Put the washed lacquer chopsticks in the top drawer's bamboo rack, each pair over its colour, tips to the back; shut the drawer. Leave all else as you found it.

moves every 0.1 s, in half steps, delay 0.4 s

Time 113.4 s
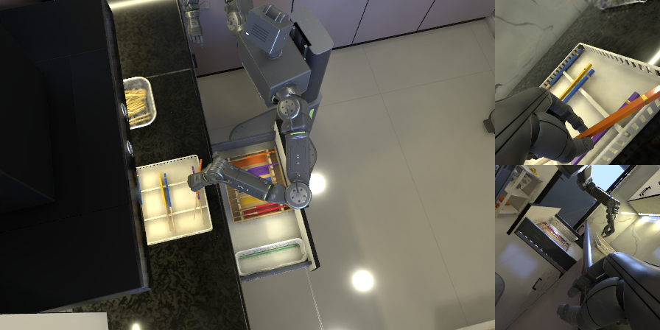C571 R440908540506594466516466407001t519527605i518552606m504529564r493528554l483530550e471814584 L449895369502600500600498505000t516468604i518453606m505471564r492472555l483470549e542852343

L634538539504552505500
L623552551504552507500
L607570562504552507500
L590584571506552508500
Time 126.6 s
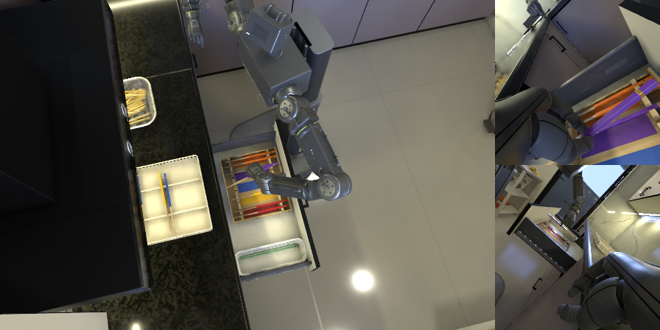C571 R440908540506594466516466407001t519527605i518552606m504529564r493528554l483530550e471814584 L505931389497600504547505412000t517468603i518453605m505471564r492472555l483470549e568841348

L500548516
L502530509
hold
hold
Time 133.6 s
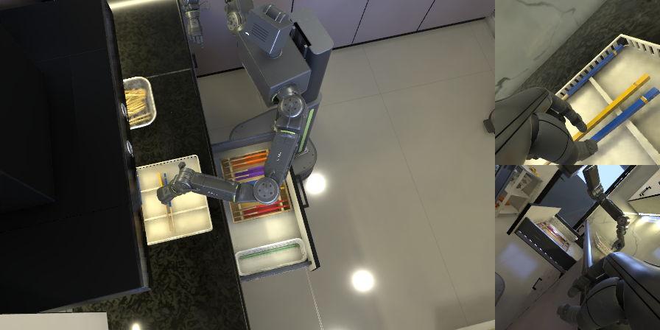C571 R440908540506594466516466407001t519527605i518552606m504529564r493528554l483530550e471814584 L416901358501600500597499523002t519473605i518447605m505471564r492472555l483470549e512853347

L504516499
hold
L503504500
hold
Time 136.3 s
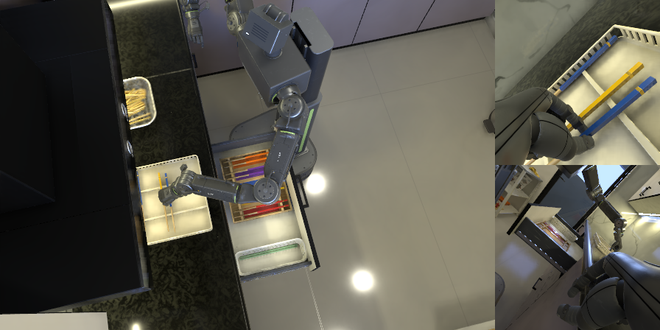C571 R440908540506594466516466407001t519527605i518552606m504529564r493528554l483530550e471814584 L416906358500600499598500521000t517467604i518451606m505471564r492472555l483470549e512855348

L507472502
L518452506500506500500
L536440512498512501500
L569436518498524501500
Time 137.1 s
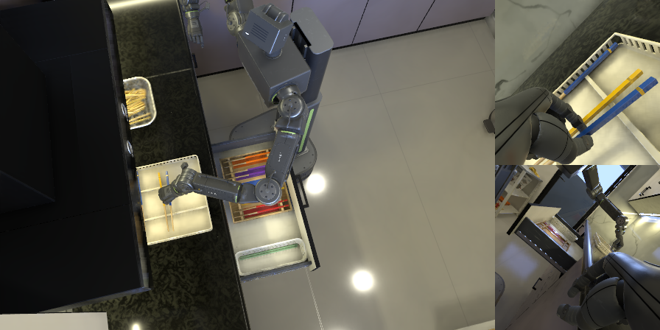C571 R440908540506594466516466407001t519527605i518552606m504529564r493528554l483530550e471814584 L418901359500600499598500519000t517467603i518450606m505471564r492472555l483470549e514853347

L645490530498552504500
L646494532500552503500
L651494530500552503500
L649500532501550502500
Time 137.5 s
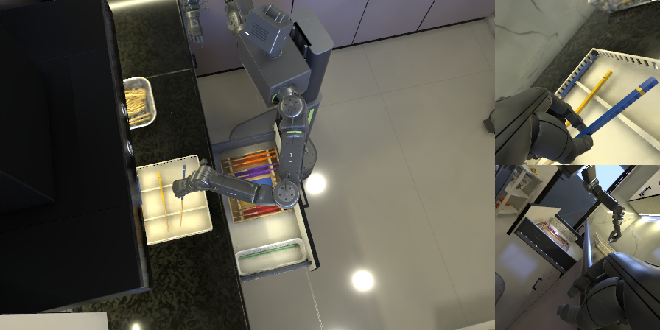C571 R440908540506594466516466407001t519527605i518552606m504529564r493528554l483530550e471814584 L435893362498600497600502499000t517467603i518450606m505471564r492472555l483470549e531848343

L649504532501550502500
L647512536501550502500
L644518538501550502500
L638534544504550502500
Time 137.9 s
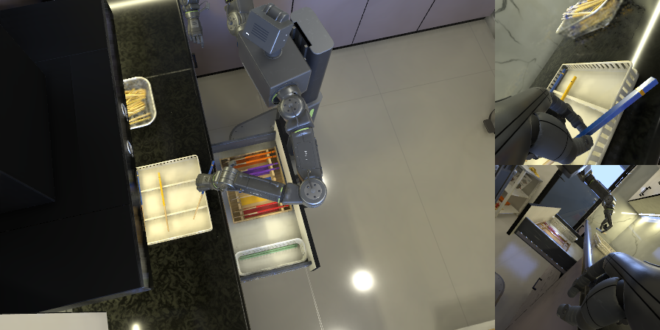C571 R440908540506594466516466407001t519527605i518552606m504529564r493528554l483530550e471814584 L457892366494600496596504472000t517467603i518450606m505471564r492472555l483470549e553843343

L631552547506550501500e575472549
L614572548507550499500
L597586547507552499500
L576600544507552499500
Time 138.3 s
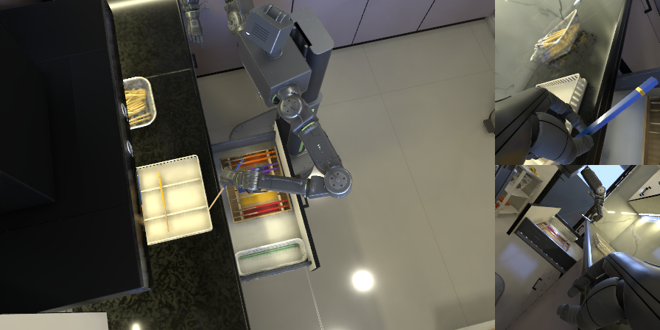C571 R440908540506594466516466407001t519527605i518552606m504529564r493528554l483530550e471814584 L480894371492600497585505447000t517467603i518450606m505471564r492472555l483470549e573835350

L558614538506552498500
L541622536506552498500
L528626534506550498500
L517626530506546498500
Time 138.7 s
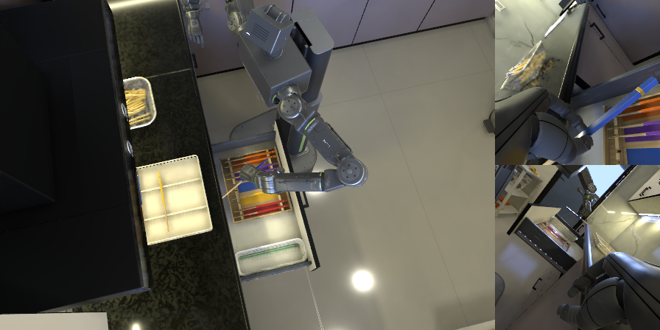C571 R440908540506594466516466407001t519527605i518552606m504529564r493528554l483530550e471814584 L497901378491600501570507429000t517467603i518450606m505471564r492472555l483470549e582832357

L509624526505542496500
L501612520503534497500
L496598514502526499500e417558478
L495576509500516500500
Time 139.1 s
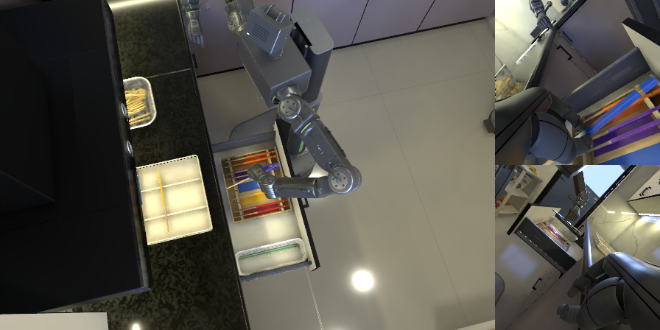C571 R440908540506594466516466407001t519527605i518552606m504529564r493528554l483530550e471814584 L506922384493599508544510411000t517467603i518450606m505471564r492472555l483470549e574837351

L498556504
L501534502
L503516500500502500500
hold
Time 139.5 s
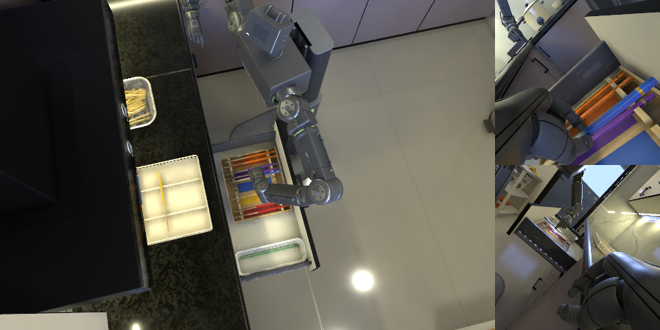C571 R440908540506594467516466407001t519527605i518552606m504529564r493528554l483530550e471814584 L507940388496599512526512404000t517467603i518450606m505471564r492472555l483470549e560848346

hold
hold
hold
L502504496500496500500
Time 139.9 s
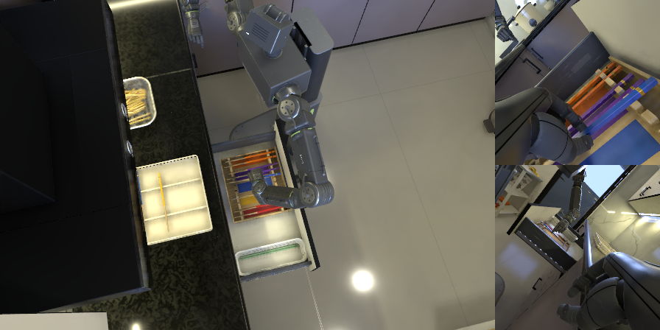C571 R440908540506594466516466407001t519527605i518552606m504529564r493528554l483530550e471814584 L506948388497599512522512403000t517467603i518450606m505471564r492472555l483470549e555852345

L503510495501492502500
L504516492501492502500
L505522493503494503500
L503524495501496502500
L503526497
L500522500
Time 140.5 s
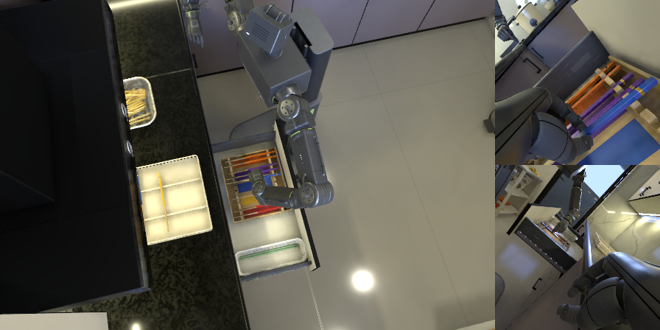C571 R440908540506594466516466407001t519527605i518552606m504529564r493528554l483530550e471814584 L506948388497599512523513403000t517467603i518450606m505471564r492472555l483470549e555852345

L501518502
hold
hold
L500502500
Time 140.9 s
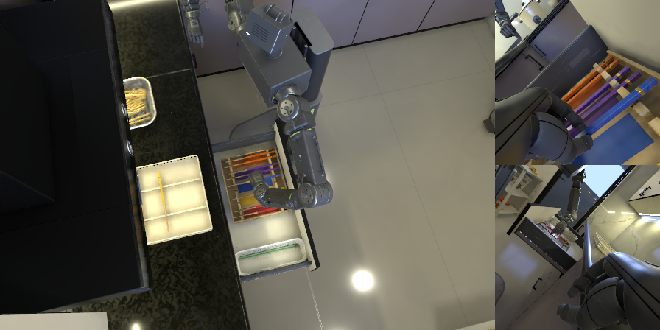C571 R440908540506594466516466407001t519527605i518552606m504529564r493528554l483530550e471814584 L507952387495599513526514404000t517467603i518450606m505471564r492472555l483470549e554854345

hold
L500500500
hold
hold
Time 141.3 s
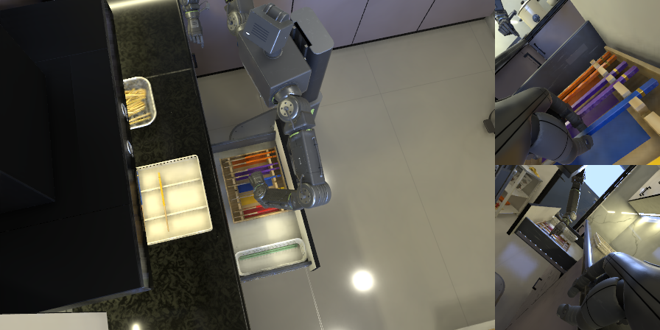C571 R440908540506594466516466407001t519527605i518552606m504529564r493528554l483530550e471814584 L507954387495599513526514404000t517467603i518450606m505471564r492472555l483470549e553856345

hold
Lt505503500i500498500
Lt509504500i500497500
Lt511504500i500497500
Lt503501500i500499500
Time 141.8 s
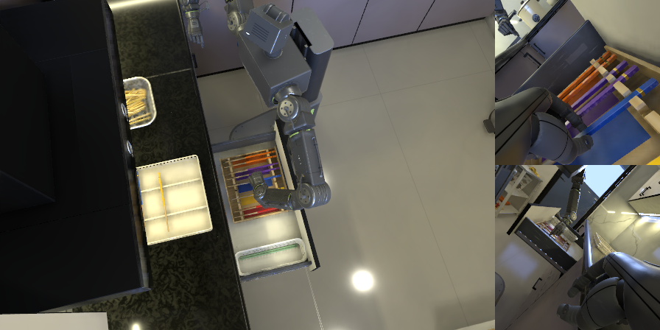C571 R440908540506594466516466407001t519527605i518552606m504529564r493528554l483530550e471814584 L507954387495599513526514404000t517467603i518450606m505471564r492472555l483470549e553856345

Lt496501501
Lt493502501
hold
Lt497502501
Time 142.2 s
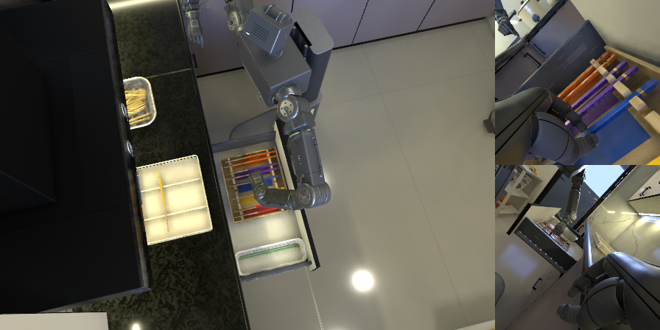C571 R440908540506594466516466407001t519527605i518552606m504529564r493528554l483530550e471814584 L507954387495599513526514404000t525470603i518448606m505471564r492472555l483470549e553856345

hold
hold
L500488500
L497472500500498500500
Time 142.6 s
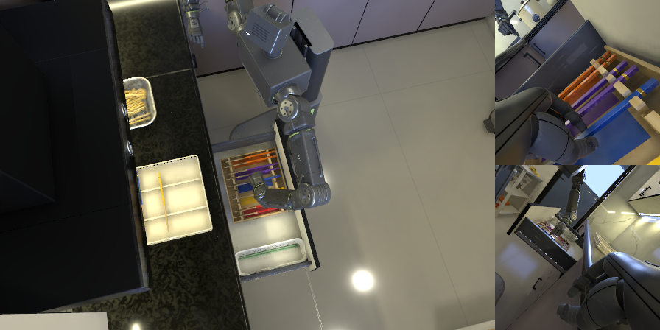C571 R440908540506594466516466407001t519527605i518552606m504529564r493528554l483530550e471814584 L507954387495599513526514404000t520472604i518448606m505471564r492472555l483470549e553856345

L487448497500490500500
L479428494499482498500
L462410485499472498500
L447396477497462497500
L433392470497454497500
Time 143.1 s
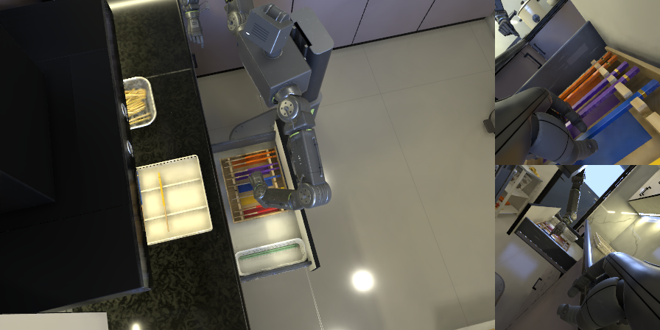C571 R440908540506594466516466407001t519527605i518552606m504529564r493528554l483530550e471814584 L507953387495599513526514404001t519473605i518448606m505471564r492472555l483470549e553855345

L426392471496450495500
L420394470496448495500
L416394468497448497500
L409398466496448498500
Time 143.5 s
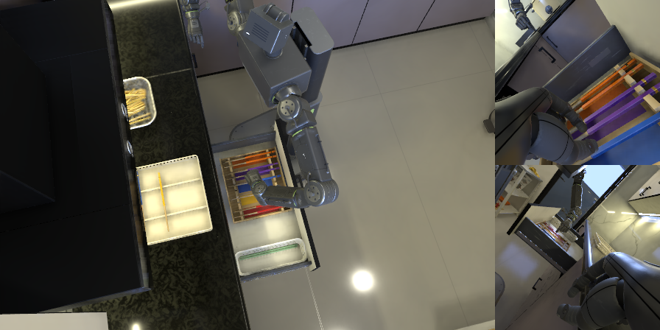C571 R440908540506594466516466407001t519527605i518552606m504529564r493528554l483530550e471814584 L502940385495599511538512408001t519473605i518448606m505471564r492472555l483470549e559848346

L404400466497448497500
L397402464497448497500
L393404462497446497500
L386408460496446495500
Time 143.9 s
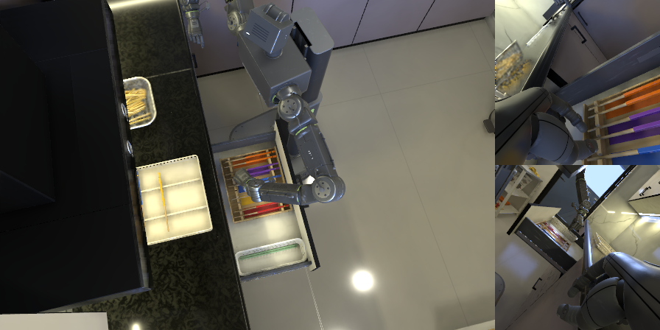C571 R440908540506594466516466407001t519527605i518552606m504529564r493528554l483530550e471814584 L490924380495600507562509422001t519473605i518448606m505471564r492472555l483470549e564843347

L383416460496446495500e425496479
L375430463496446495500
L368444464497446497500
L365458467497446497500
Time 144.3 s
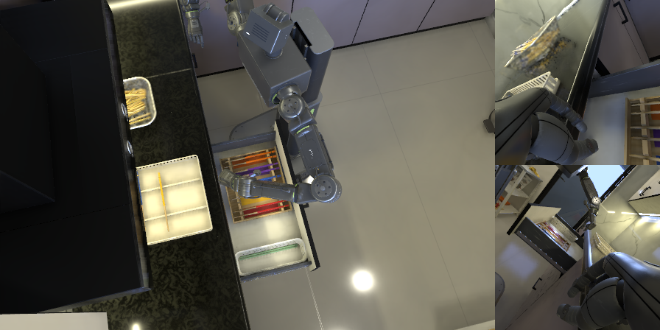C571 R440908540506594466516466407001t519527605i518552606m504529564r493528554l483530550e471814584 L474908375496600504581506442001t519473605i518448606m505471564r492472555l483470549e560842345

L364472465497448497500
L364484465496448495500
L364496465498448494500e364504515
L368506467499448496500e366504523
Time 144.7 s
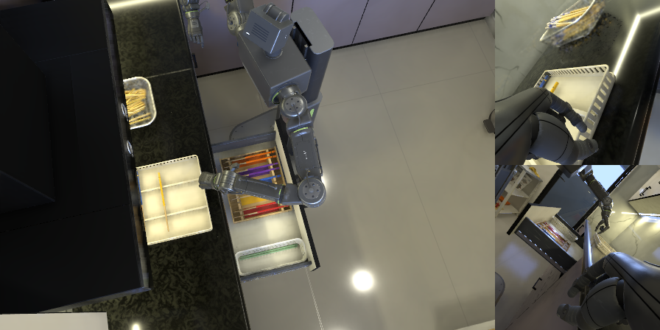C571 R440908540506594467516466407001t519527605i518552606m504529564r493528554l483530550e471814584 L455896369498600502594502467001t519473605i518448606m505471564r492472555l483470549e547842342

L376512470497452497500e374504530
L396524475497458497500
L416532481497466497500
L444534487499476498500
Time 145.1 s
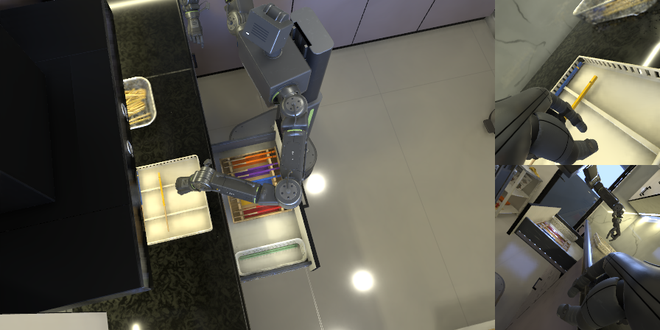C571 R440908540506594467516466407001t519527605i518552606m504529564r493528554l483530550e471814584 L436893365501600501600499491001t519473605i518448606m505471564r492472555l483470549e527843342

L469534494
L487524497
L497514500498498501500
L502506499
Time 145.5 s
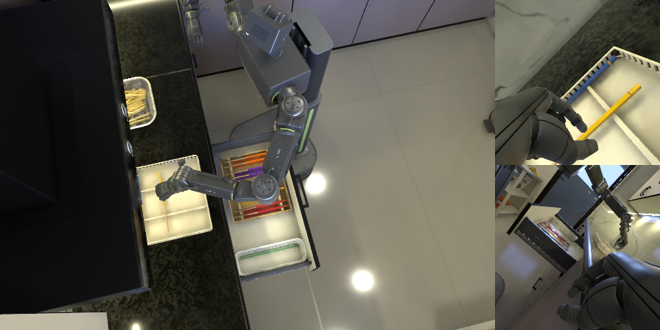C571 R440908540506594467516466407001t519527605i518552606m504529564r493528554l483530550e471814584 L415896360504600501598496519001t519473605i518448606m505471564r492472555l483470549e509844347

hold
hold
hold
L500512497500502500500
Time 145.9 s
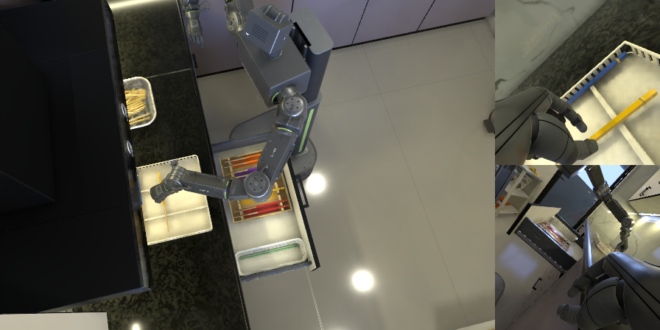C571 R440908540506594466516466407001t519527605i518552606m504529564r493528554l483530550e471814584 L410900359504600501597496524001t519473605i518448606m505471564r492472555l483470549e504846349

L496524495500506500500
L498530494
L499528496
L500522497
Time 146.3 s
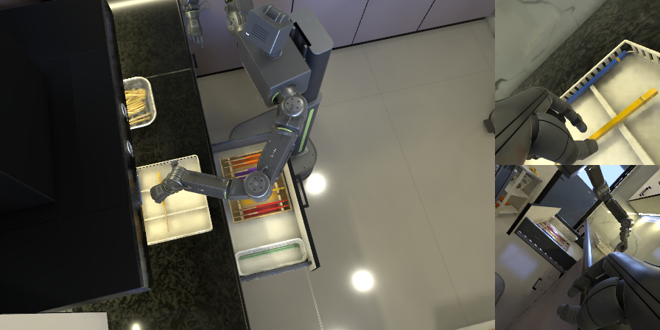C571 R440908540506594466516466407001t519527605i518552606m504529564r493528554l483530550e471814584 L410900359504600501597496525001t519473605i518448606m505471564r492472555l483470549e504846349

L502516499
hold
hold
hold
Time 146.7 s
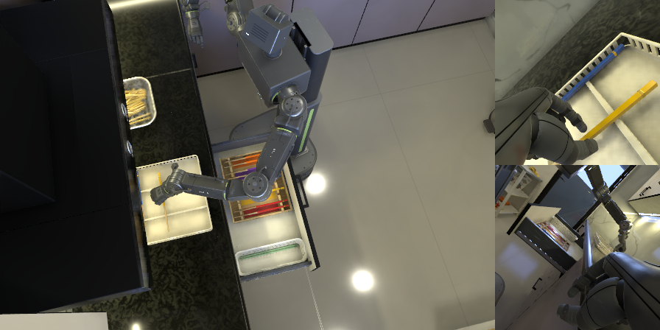C571 R440908540506594466516466407001t519527605i518552606m504529564r493528554l483530550e471814584 L410905359504600501597496522001t519473605i518448606m505471564r492472555l483470549e503848350

hold
Lt499495500i500506500
hold
hold
Lt499497500
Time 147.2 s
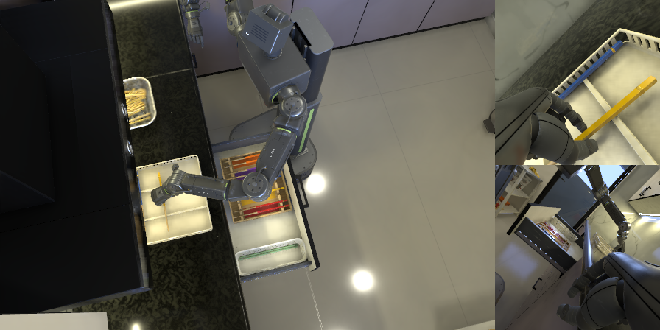C571 R440908540506594466516466407001t519527605i518552606m504529564r493528554l483530550e471814584 L409906358504600501597496522001t519473605i518448606m505471564r492472555l483470549e503849350

Lt499496499i500504499
L502500499t498494499i500505498
Lt498493498i500506498
Lt499492497
Lt500492496i499506497
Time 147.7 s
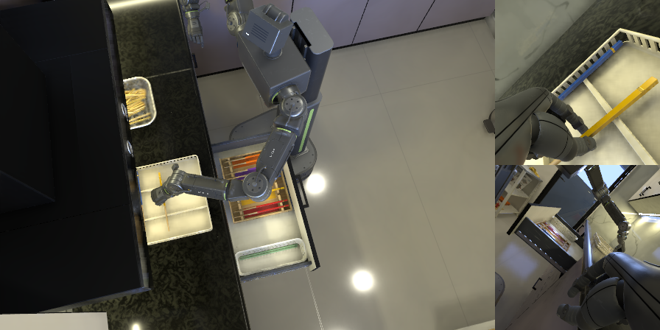C571 R440908540506594466516466407001t519527605i518552606m504529564r493528554l483530550e471814584 L409906358504600501597496522000t518470605i518452606m505471564r492472555l483470549e503849350

Lt501492496
hold
hold
hold
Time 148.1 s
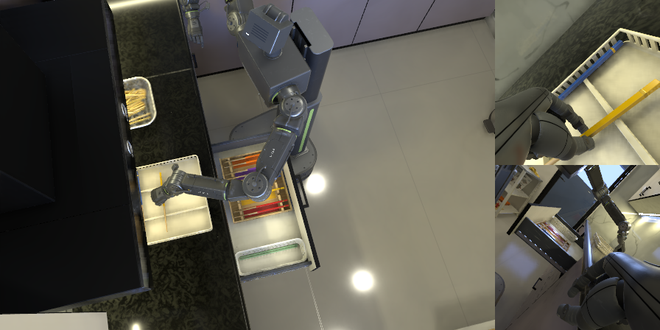C571 R440908540506594466516466407001t519527605i518552606m504529564r493528554l483530550e471814584 L409906358504600501597496522000t517468605i518452606m505471564r492472555l483470549e503849350

L503486500
L508474501498502501500
L525454502498508501500
L549442503498516501500
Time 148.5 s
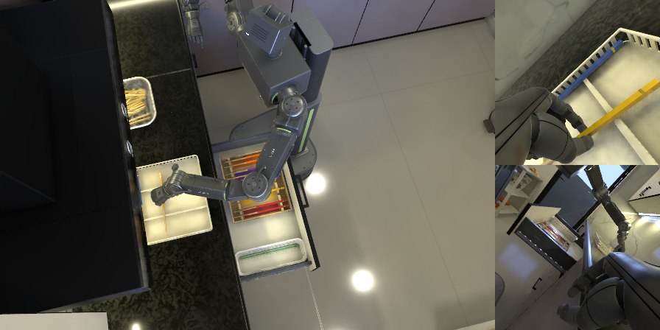C571 R440908540506594466516466407001t519527605i518552606m504529564r493528554l483530550e471814584 L409906358504600501597496522000t517467604i518451605m505471564r492472555l483470549e503849350

L582444504497528503500e581468466
L612454506498538504500
L633470509498546504500
L645482512498550504500
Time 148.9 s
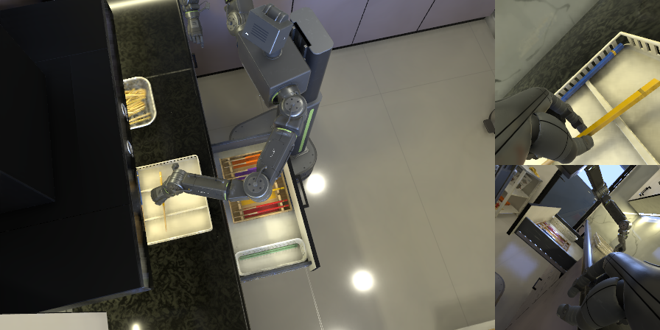C571 R440908540506594466516466407001t519527605i518552606m504529564r493528554l483530550e471814584 L410903358504600500598496521000t517467604i518451605m505471564r492472555l483470549e504848349

L652490514498552504500
L656492515498554504500
L660492520495554504500
L660494526495552504500
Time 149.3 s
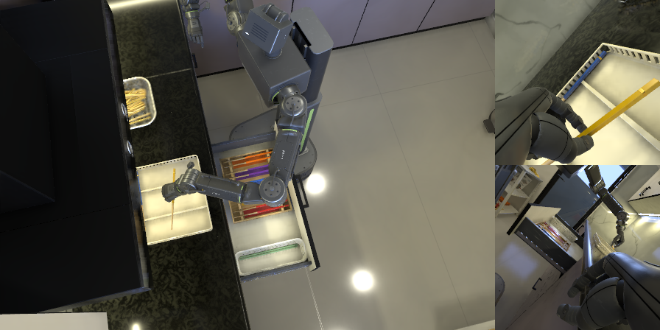C571 R440908540506594466516466407001t519527605i518552606m504529564r493528554l483530550e471814584 L425896359501600498600499504000t517467604i518451605m505471564r492472555l483470549e520843344

L658496530495552504500
L656502531494552502500
L656512531494552502500
L655524529496552501500e627478555
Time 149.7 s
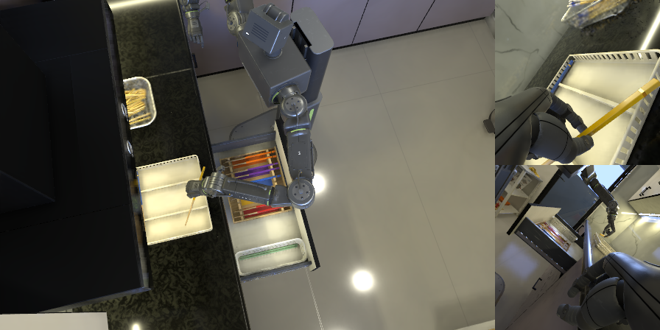C571 R440908540506594466516466407001t519527605i518552606m504529564r493528554l483530550e471814584 L449894361497600496597501476000t517467604i518451605m505471564r492472555l483470549e543842342

L650538526497552503500e615482560
L643550521498552501500
L628562516501552502500
L614574512503554500500
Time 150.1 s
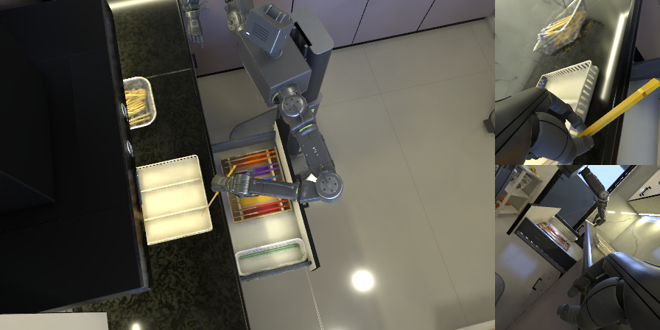C571 R440908540506594466516466407001t519527605i518552606m504529564r493528554l483530550e471814584 L473894365493600493587502450000t517467604i518451605m505471564r492472555l483470549e566838347

L595590507505554496500
L576606504506554495500
L555622501508552491500
L540632498509550489500
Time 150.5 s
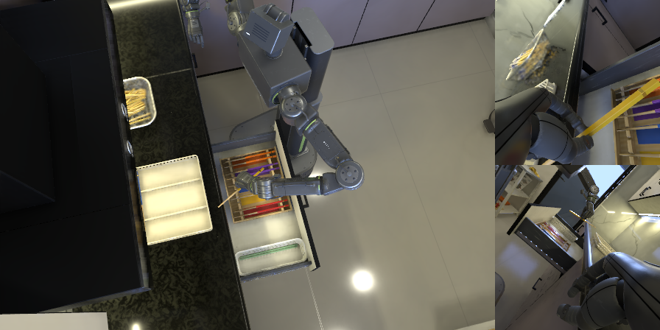C571 R440908540506594466516466407001t519527605i518552606m504529564r493528554l483530550e471814584 L495901368490599493569502428000t517467604i518451605m505471564r492472555l483470549e582836356

L525634495508544488500
L515630496507538489500
L505616493504528492500
L502600493503518495500e412540469
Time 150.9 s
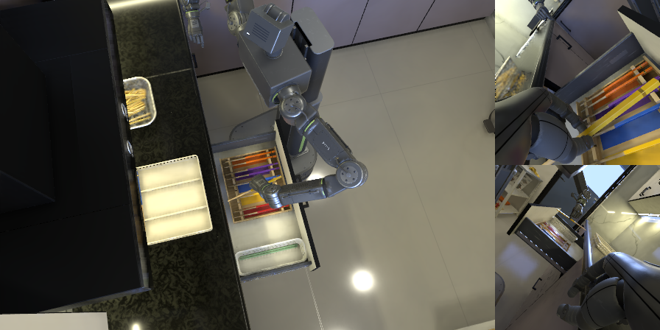C571 R440908540506594466516466407001t519527605i518552606m504529564r493528554l483530550e471814584 L508917369490600499546504411000t517467604i518451605m505471564r492472555l483470549e581836356

L502578493500510497500
L503556495
L503534497
hold
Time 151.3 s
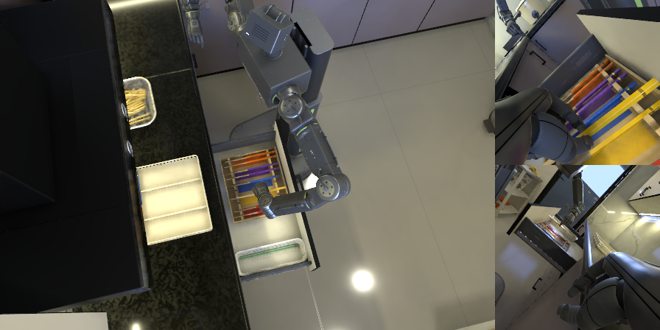C571 R440908540506594467516466407001t519527605i518552606m504529564r493528554l483530550e471814584 L511938368496600505526506404000t517467604i518451605m505471564r492472555l483470549e566843347

hold
hold
hold
hold
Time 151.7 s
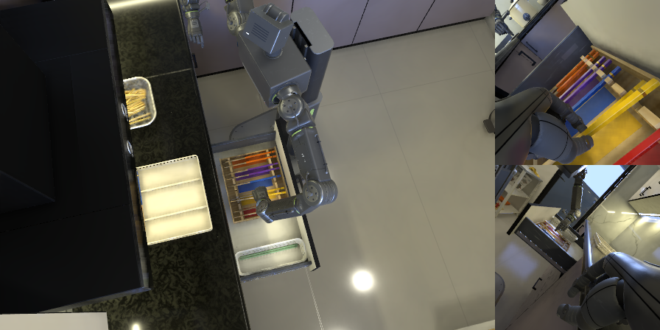C571 R440908540506594467516466407001t519527605i518552606m504529564r493528554l483530550e471814584 L511948367498600506521506403000t517467604i518451605m505471564r492472555l483470549e557848345

hold
L500498500
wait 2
L501502502502496499500
L503504500502492499500
L503508500502490499500
L502512499
L502518499500494500500
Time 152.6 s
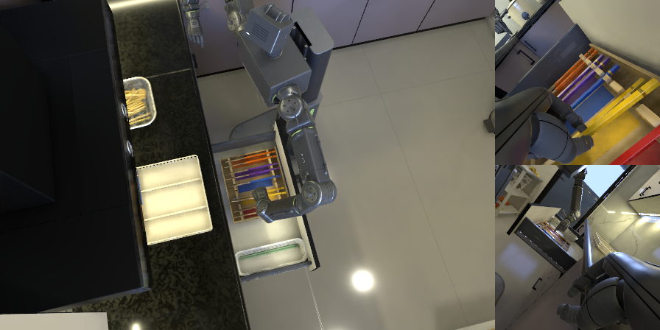C571 R440908540506594466516466407001t519527605i518552606m504529564r493528554l483530550e471814584 L511949367498600506521506402000t517467604i518451605m505471564r492472555l483470549e556848345

L501520502
L501518502
L501514502
hold
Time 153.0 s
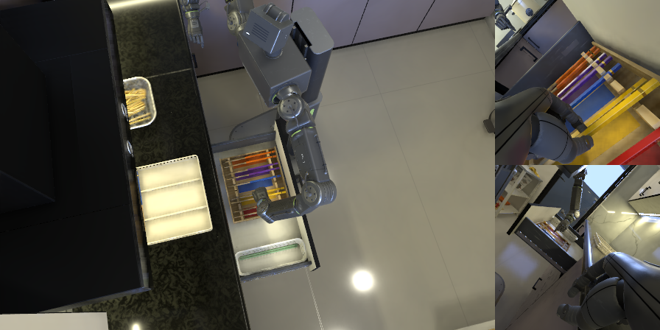C571 R440908540506594466516466407001t519527605i518552606m504529564r493528554l483530550e471814584 L511950367498600506525507404000t517467604i518451605m505471564r492472555l483470549e556849345

hold
hold
hold
Lt505505500i500494500
